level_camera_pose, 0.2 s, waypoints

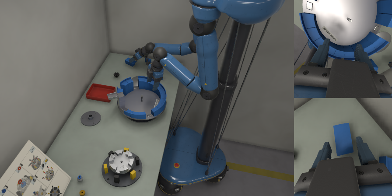R -85 1094 1628, -55 71 44, 62 0 79, 62. L 46 941 1138, -15 99 8, -44 -14 89, 62. Base. Camera 1159, 1 68 73, 100 -2 0
R479773657445571544562500579062 L511735534485599508456486589062 B500500500

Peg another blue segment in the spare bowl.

R479774657445571544562499579066 L511735534486599509455486588063
